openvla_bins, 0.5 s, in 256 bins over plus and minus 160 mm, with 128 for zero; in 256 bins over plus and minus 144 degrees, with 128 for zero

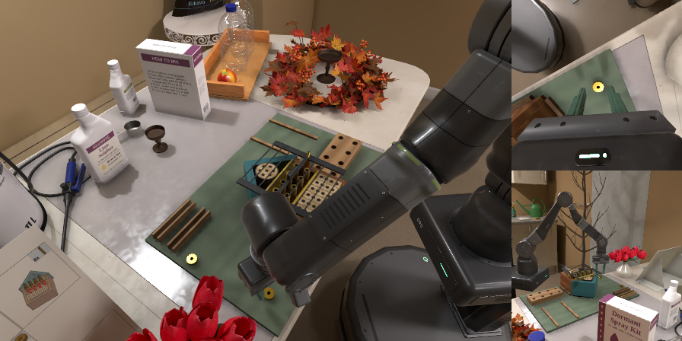R 30 231 624, 3 68 73, -84 41 -35, 40. Camera 671, -2 -69 -73

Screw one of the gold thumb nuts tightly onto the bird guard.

128 130 132 128 128 128 94
